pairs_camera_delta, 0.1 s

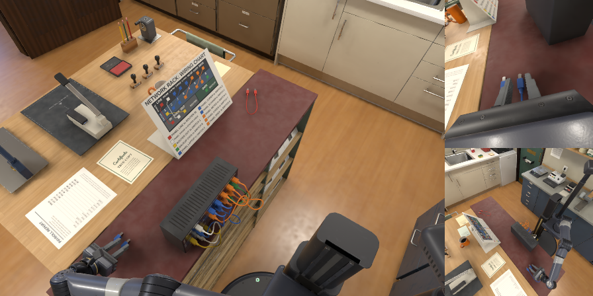R -361 347 1090, 46 -26 85, 83 45 -32, 29. Base. Camera 2005, 0 -58 -82

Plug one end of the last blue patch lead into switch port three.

position x=+0 y=+3 z=+4 | base forward=+0 left=+0 turn_left=+0.0
